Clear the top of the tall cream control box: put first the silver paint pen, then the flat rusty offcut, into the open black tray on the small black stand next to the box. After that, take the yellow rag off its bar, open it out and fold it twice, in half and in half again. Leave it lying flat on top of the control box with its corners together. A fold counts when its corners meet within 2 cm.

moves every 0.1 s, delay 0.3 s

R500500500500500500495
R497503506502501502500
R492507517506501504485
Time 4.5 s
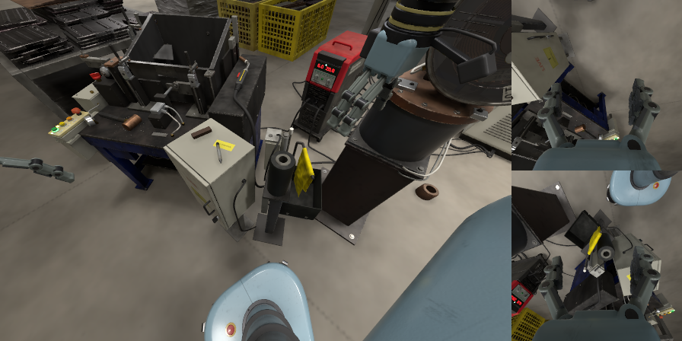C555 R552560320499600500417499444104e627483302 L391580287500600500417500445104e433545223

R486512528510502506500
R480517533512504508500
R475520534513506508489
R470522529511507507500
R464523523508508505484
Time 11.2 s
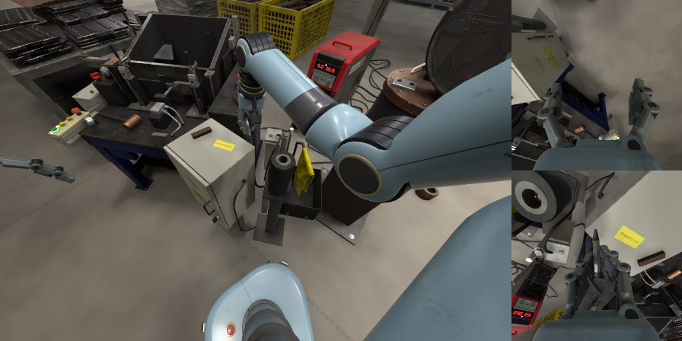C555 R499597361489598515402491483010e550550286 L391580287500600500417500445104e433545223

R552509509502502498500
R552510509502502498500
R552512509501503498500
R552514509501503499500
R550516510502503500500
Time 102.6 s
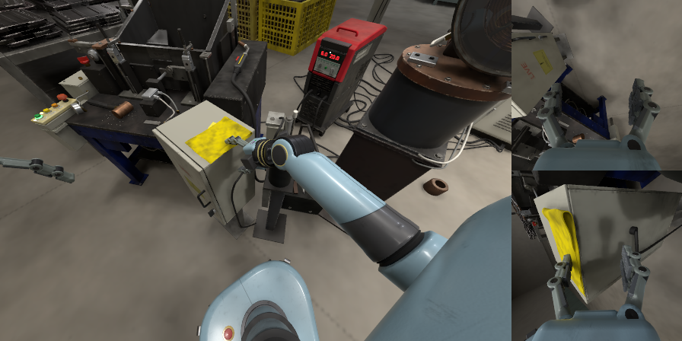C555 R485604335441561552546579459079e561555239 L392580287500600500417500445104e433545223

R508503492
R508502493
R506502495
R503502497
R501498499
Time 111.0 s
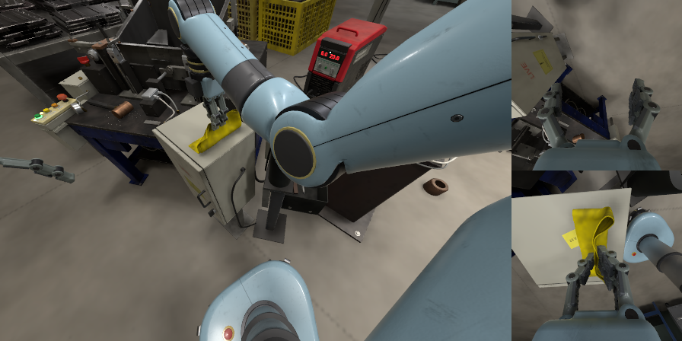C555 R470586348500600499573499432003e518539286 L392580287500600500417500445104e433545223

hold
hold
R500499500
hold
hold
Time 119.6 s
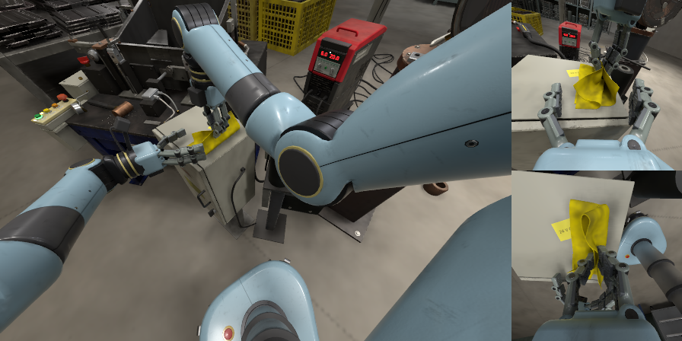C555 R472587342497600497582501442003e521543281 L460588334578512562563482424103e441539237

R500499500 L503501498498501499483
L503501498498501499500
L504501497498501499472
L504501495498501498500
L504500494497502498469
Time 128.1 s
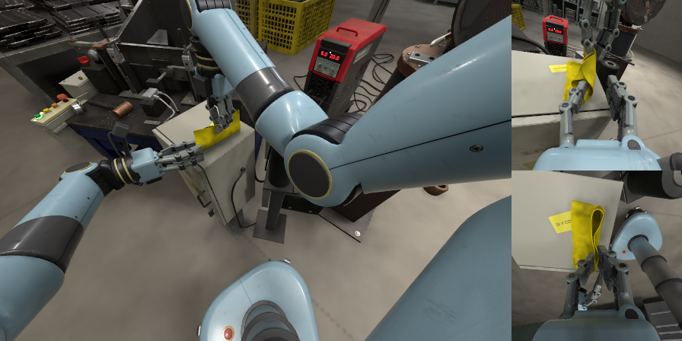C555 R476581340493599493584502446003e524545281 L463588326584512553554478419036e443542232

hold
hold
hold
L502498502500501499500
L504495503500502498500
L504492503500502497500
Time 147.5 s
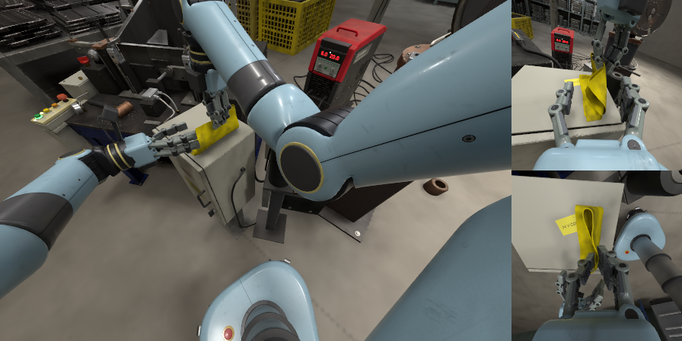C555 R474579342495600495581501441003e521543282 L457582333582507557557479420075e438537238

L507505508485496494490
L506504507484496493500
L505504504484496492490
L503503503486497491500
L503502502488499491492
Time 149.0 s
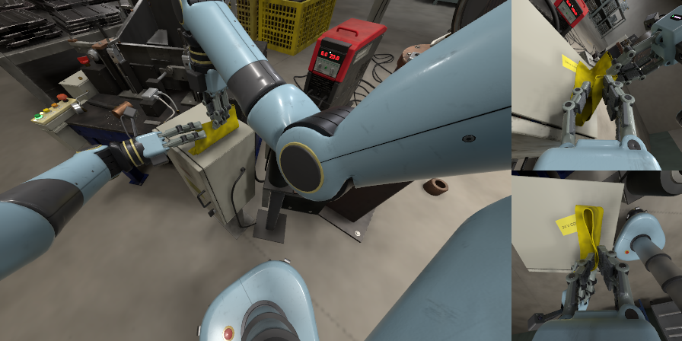C555 R474579342495600495581501441003e521543282 L462585338581513558542419459017e439533243

hold
L500499499500500500493
L500499499500500500493
L500500500
L500500500500500500495
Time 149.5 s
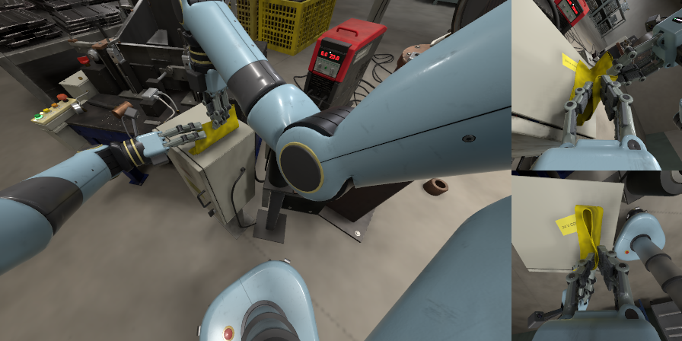C555 R474579342495600495581501441003e521543282 L462585338581512558542419459008e438532244

hold
hold
hold
hold
hold
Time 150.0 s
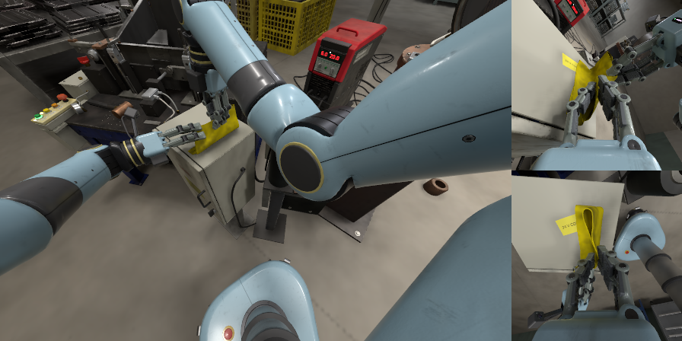C555 R474579342495600495581501441003e521543282 L462585338581512558542419459003e438532244

hold
R498497501 L499498499503500502500
R497495502500501500500 L498495499506500504500
R496494503500502500500 L498493499510500506500
R496494503501502500500 L497492499513501507500
R496494503 L497492499514501507500
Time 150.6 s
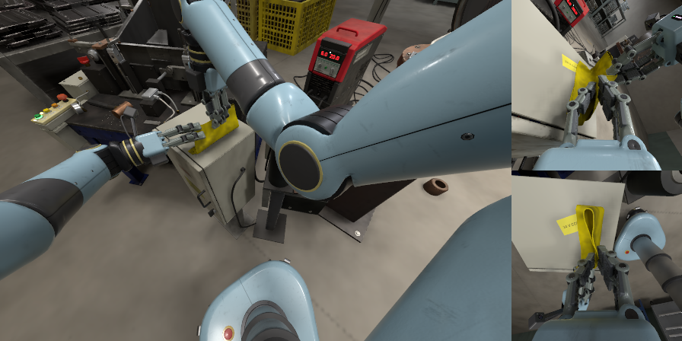C555 R473578342495600495580501441003e520542283 L462585338580513558544422456003e439534242

R496494503501501500500 L496491499514501508500
R497494503501502500500 L497491499515500509500
R497494503 L497490499515500509500
R496494503501501500500 L497491499515501508500
R496494503501501499500 L496491499515501508500
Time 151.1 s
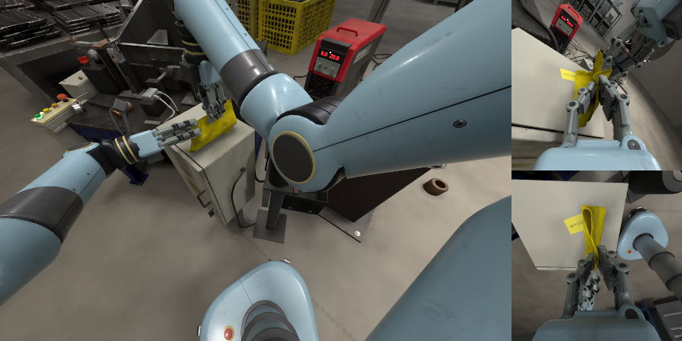C555 R471576344495600497578502438003e519541284 L460580337579510560554443438003e442538238

R496494503501502499500 L496490500515501508500
R496494503 L496490499514501509500
R496494503501501500500 L497491499514501508500
R496494503501501500500 L497492499513501507500
R497495503501502500500 L497493499510500506500
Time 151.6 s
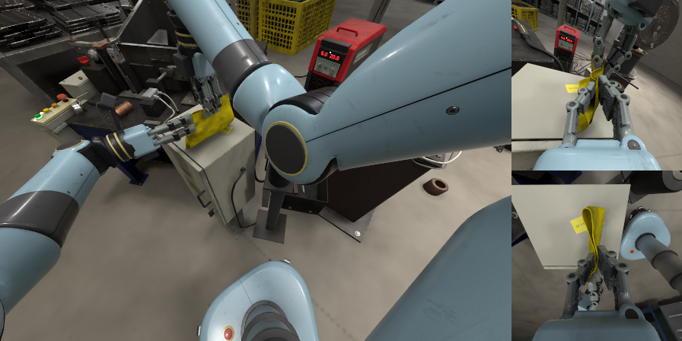C555 R469572346496600498577502436003e516539286 L457575337579506561560474424003e442539236

R497495503 L498495499507500504500
R497495502 L500498499505500502500
R497496502501501500500 L500498500503500502500
hold
R500498500 L500499500
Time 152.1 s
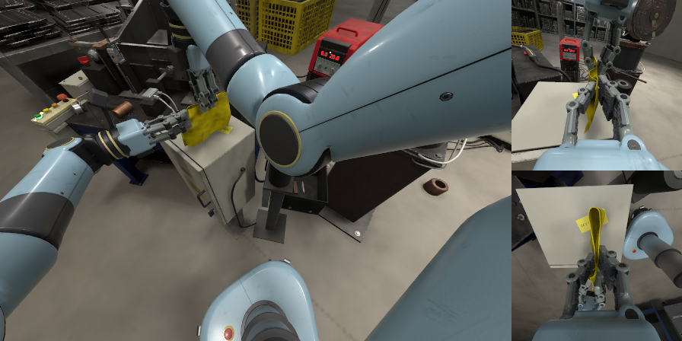C555 R467570347496600499576503435003e514537287 L456572337579503561561490422003e442540235

hold
hold
R500500500
hold
hold
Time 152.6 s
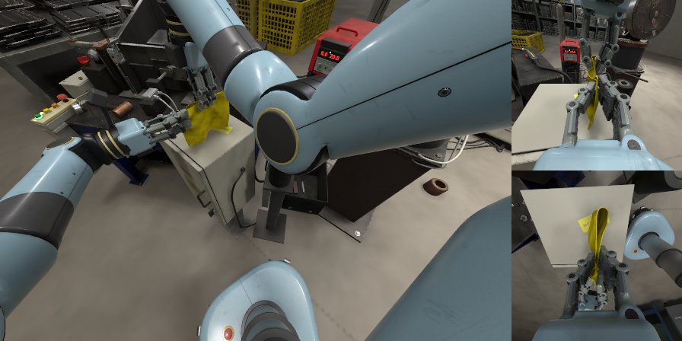C555 R466569348496600500575503434003e514537287 L456572337579503561561491422003e442540235

hold
hold
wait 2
R496498505 L495498504501498501500
R492497510 L491497509501495502500
R490497513501500499500 L489497511501494502500
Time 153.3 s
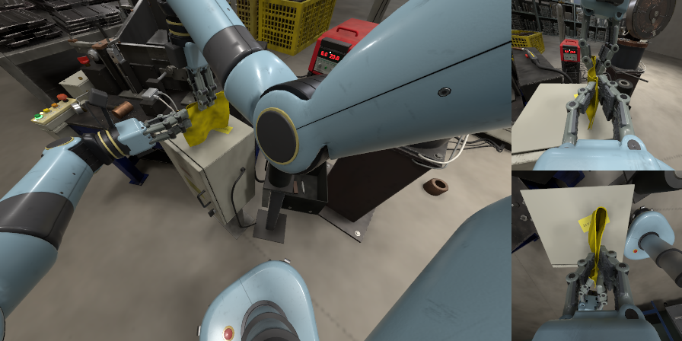C555 R466569348496600500575503434003e514537287 L456572337579503562562492422003e442540235

R491497512 L490498510501494502500
R495499507501501499500 L494499506501496503500
R500501502 L499502501
R505503497501500500500 L505504496500502501500
R509505493 L509506493500504501500
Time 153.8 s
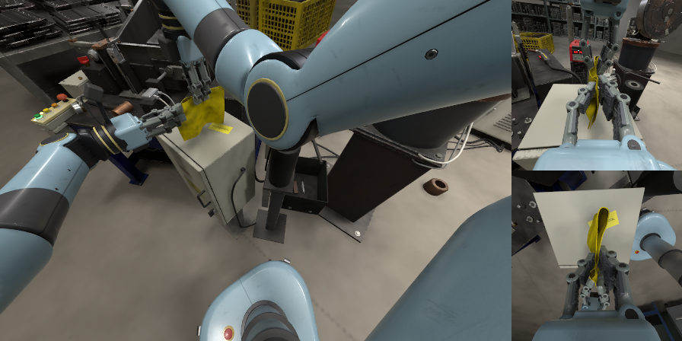C555 R462569353497600501575503434003e511531292 L452571342573505568568496427003e441539236

R511507492 L510506492499504501500
R511507492 L509507491499504501500
R510508492499500499500 L509508491500505501500
R509508492498500499500 L509508492500504501500
R509508492 L508508492499504501500
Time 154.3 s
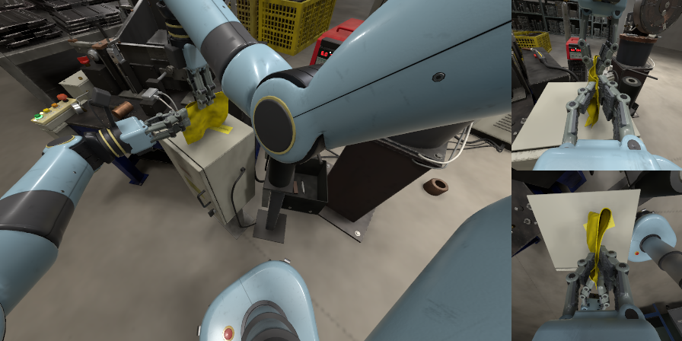C555 R466572350497600502575503434003e514536288 L456574339576507564564496424003e442540235

R509508492498500500500 L509509492499504501500
R509509492 L508509492499504500500
R509508493498500500500 L508509492500503500500
R508508494 L507508493500503501500
R506508495 L506508494
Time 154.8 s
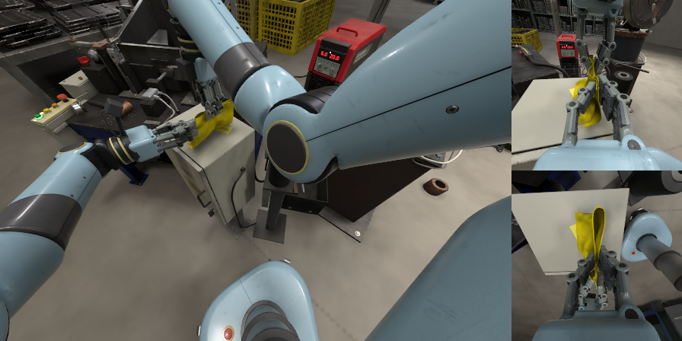C555 R471576346497600499575501434003e518540285 L460579335581508558559496419003e443540236

R505509495499500500500 L504508496499501501500
R505508496 L504509496499501501500
R505508496 L504508496
R505508496 L504508495499501501500
hold
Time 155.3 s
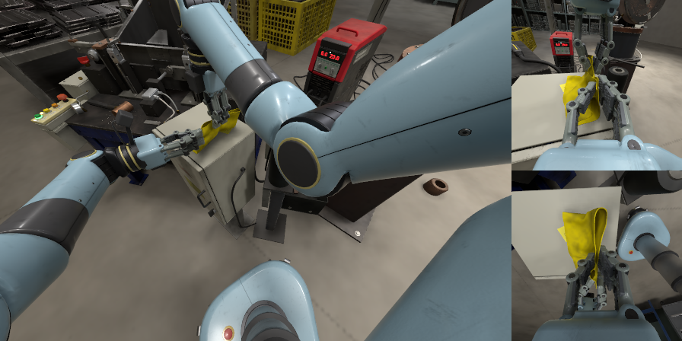C555 R474582343497600497575500434003e521543283 L464584332583509555556496417003e443539236

L501501499
hold
hold
hold
hold
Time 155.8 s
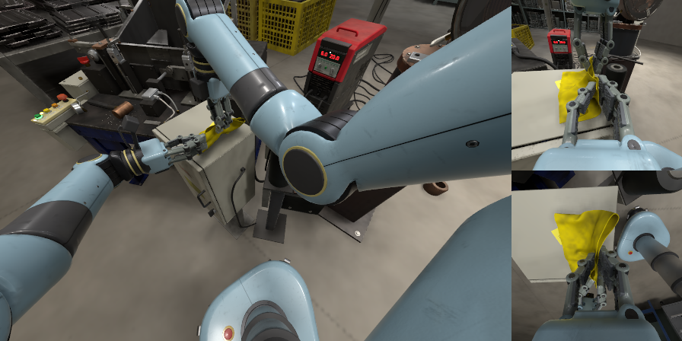C555 R475583342497600497575500434003e522544281 L465586331583510555555496417003e443539236

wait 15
L500500499500500500510
L500500499500500500509
hold
L500499500
L498498500500500500508
L495497501499500499500
L494497502498500499500
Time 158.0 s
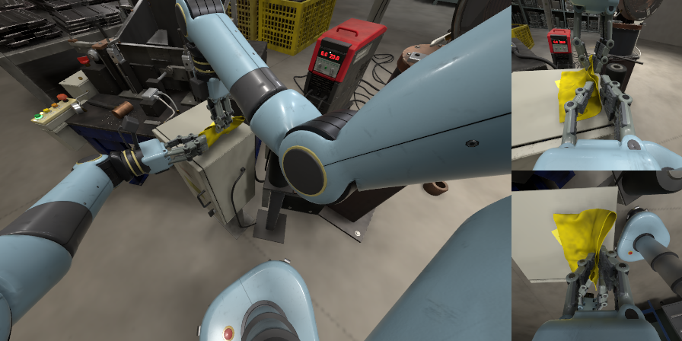C555 R475583342497600497575500434003e522544281 L465586331583510555556496417012e443540236

L496499501498500499500
hold
L500499500
hold
hold
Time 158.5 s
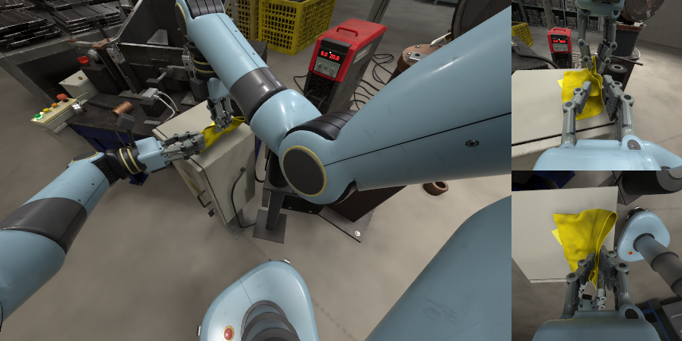C555 R475583342497600497575500434003e522544281 L463586331583511555555493417020e441538237

hold
hold
hold
R500498500 L494499495500500500503
R499496500 L487499490500499500507
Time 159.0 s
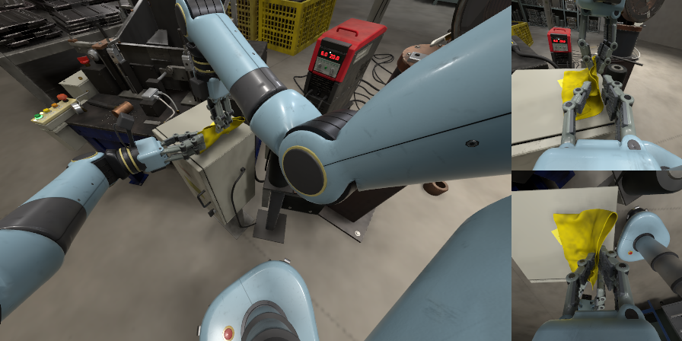C555 R475583342497600497575500434003e522544281 L463585332583511555555493417020e441539237

R498495501 L482499487
R498495501 L482499487500499500509
R498496501 L480498488
R498496501 L480497488501499500512
R498495500 L481496489501498500500
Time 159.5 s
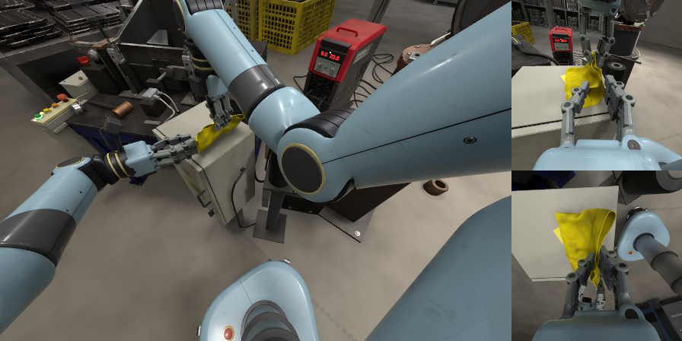C555 R475581343497600497575500434003e521543282 L455585326582511556557493418036e440542232

R498495500 L484498490503498501500
L490499494518501512500
R500499500499500501500 L497499498534504524500
L500499500541506529500
R501500500500500500500 L501499500542506530500
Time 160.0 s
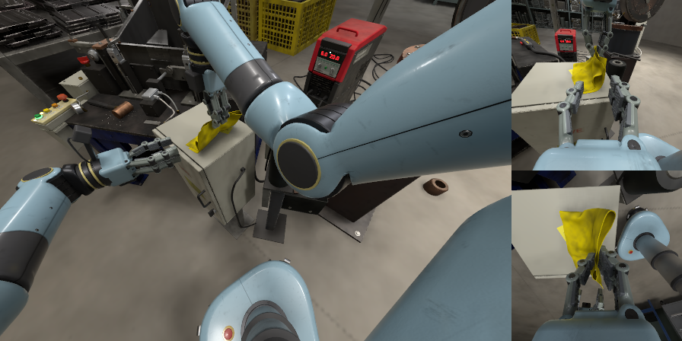C555 R474580343497600497575500434003e520542283 L447584322581510558557516419045e437544226

L500499500543506530500
L500500500543506530500
L500499500543506530500
L501499500543505530500
R500499500 L501500499543505530500
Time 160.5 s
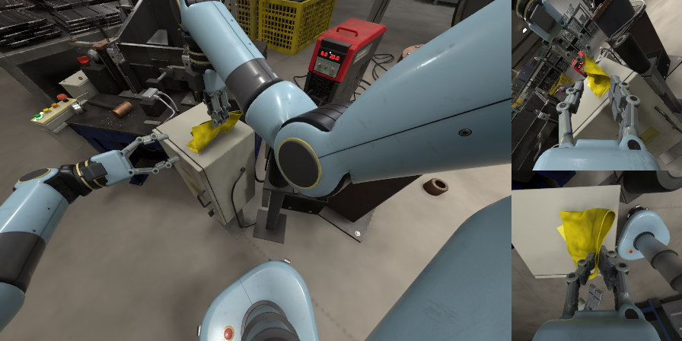C555 R474580343497600496575500434003e520542283 L447584322581510558522586454045e436544227

L500500499542506530500
L500500500542506531500
L500499500543505531500
L501500499543505530500
L500500500542506530500
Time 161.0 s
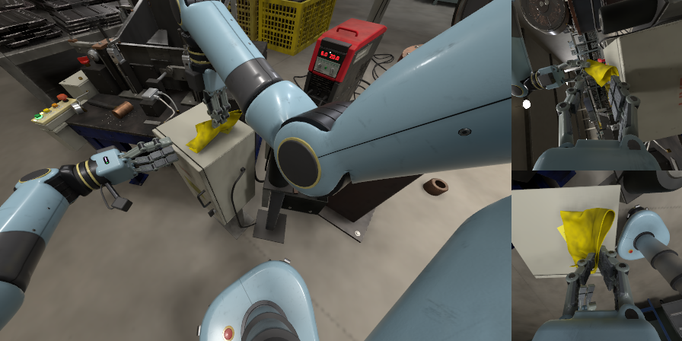C555 R474580343497600496575500434003e520542283 L447584322581510558467589531045e436544227

L500499500542506530500
L500499500543505530500
L500500499543505530500
L500500500539505528500
L500500500524503518500
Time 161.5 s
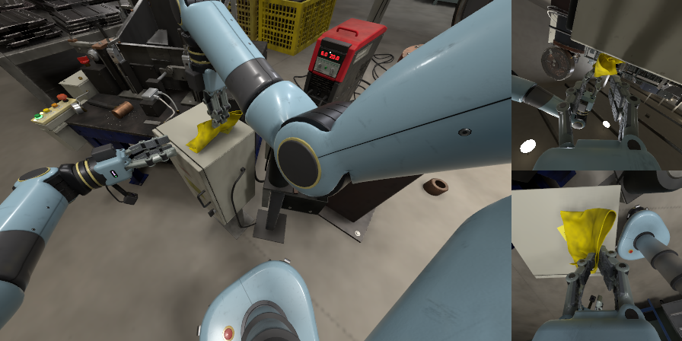C555 R474580343497600496575500434003e520542283 L447584322581510558441512580045e437544226

L500500500509501507500
hold
hold
R499500500 L500499500497500498500
R498500501 L500499501494499495500
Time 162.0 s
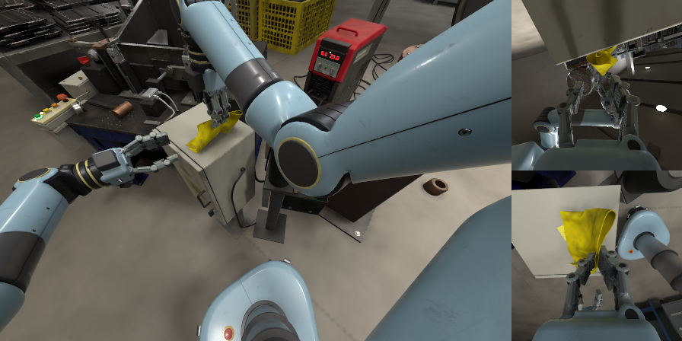C555 R474580343497600496575500434003e520542283 L447584322581511558448465578045e437544226

R497500501 L500500502491498493500
R497500501501500499500 L499500502489498491500
R498500502 L499499502487497490500
R498500502 L499499503486497490503
R498501501 L499500503486497489503
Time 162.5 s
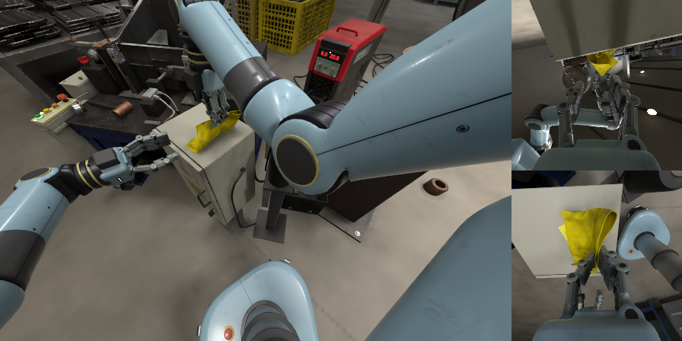C555 R472580344498600497575500434003e519541283 L446584322581510558444481581045e436543227

R497501501501500500500 L499500503486497489500
R497500501 L499501502486497490500
R497500500 L499499502487497490500
R498500501 L499499503487497489500
R498500501501500499500 L499500503486497489500
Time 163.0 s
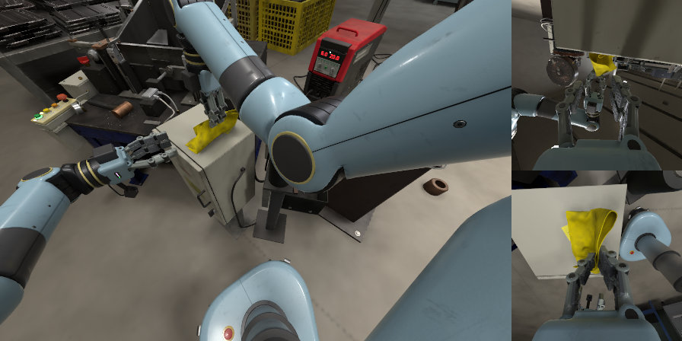C555 R471580345498600498575500434003e518541284 L446584324579510560439514578048e436543228

R497500501 L499500503486498490500
R497500501 L499500502486498490500
R498500502 L498499503486497489500
R498500502 L499500503486497490500
R497500501501500500500 L499500502488497491500
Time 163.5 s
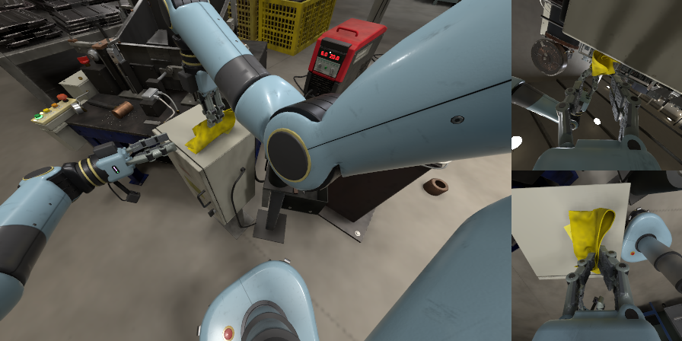C555 R470581345499600499575500434003e517540284 L445584326578509561442545567048e435542229

R497500500 L499500502489497491503
R498500500 L499500501492498493500
R498500502500500499500 L500499501495499496500
R498501502 L500499500497500498500
R498500501 L500500500498500499500
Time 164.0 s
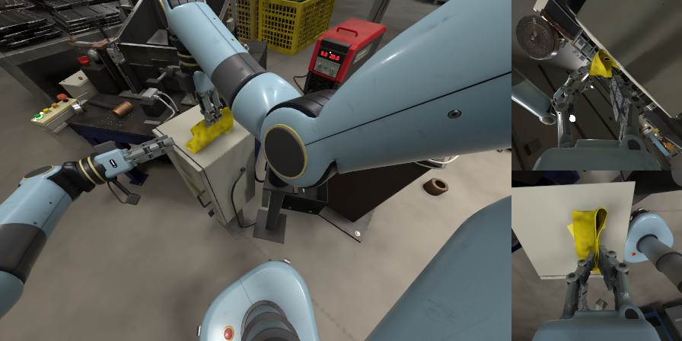C555 R468581346499600500575500434003e516539285 L444584327577510563448568552051e435542229

R499499500501500500500 L500500500
R500499500
hold
hold
hold
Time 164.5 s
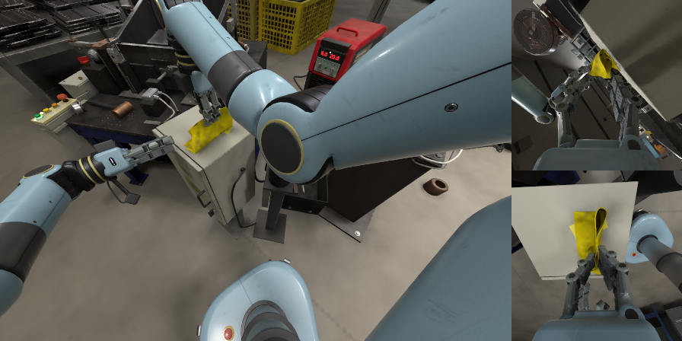C555 R467581347500600500575500434003e515538285 L444584327577510563450571550051e435542229

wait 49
R499497500 L501500503498499498500
R499495500 L502500506497498497500
R499494501 L503501507496497497500
R499494501 L503501507495497497500
R498493500 L502501506496498497500
R498494500 L501500505497498497500
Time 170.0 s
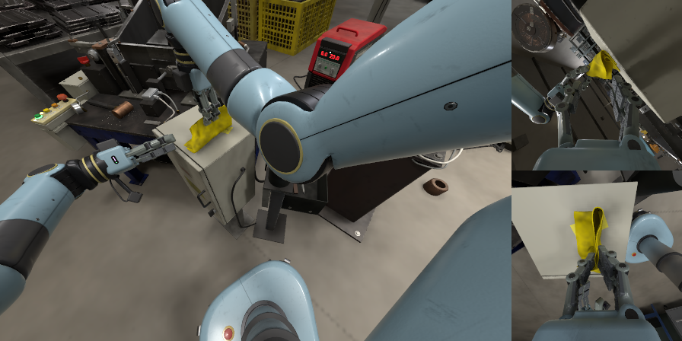C555 R467579347500600500575500434003e515538285 L445585330575510565451575544051e436541231

L501500503
hold
R501499500500499500500
hold
hold
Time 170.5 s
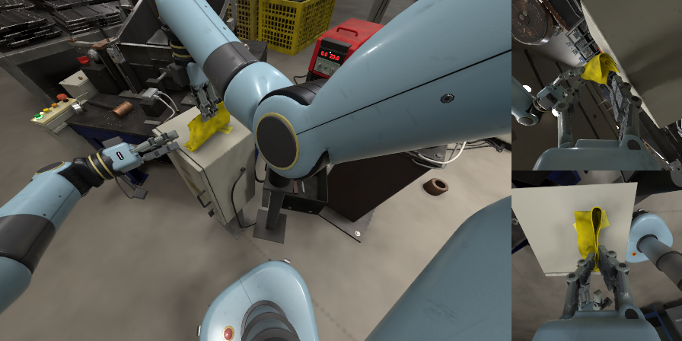C555 R466578347500600500575500434003e514537286 L446585331574510566453578541051e436540232

R500500499
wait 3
L498499507498497500500
L497498515495494499500
L500497519495493499500
L505499518496494499497
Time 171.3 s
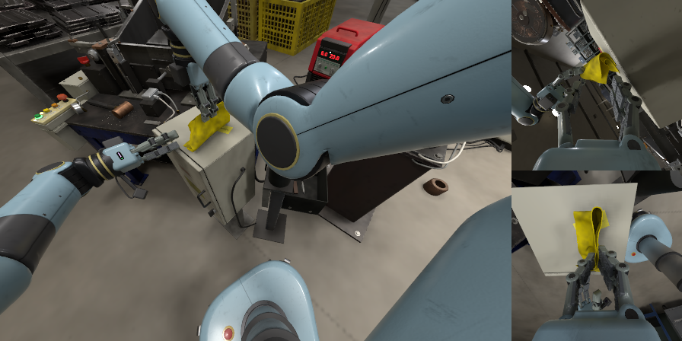C555 R466578347500600500575500434003e514537286 L445585334572512568452579537051e436540232

L510500516497496500500
L513499515498498500500
L513499515498498500500
L513501513498498499488
L511502508498499499500
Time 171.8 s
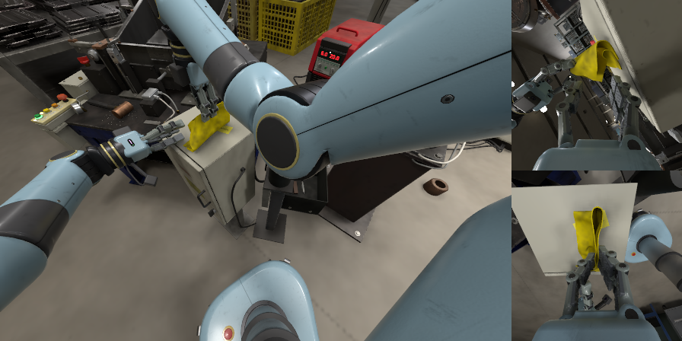C555 R466578347500600500575500434003e514537286 L449584342567515573451582529048e439538237

L508503503498500499479
L507505499497501499500
L506506498497501499490
L504505498498501499493
L503503498499501499500
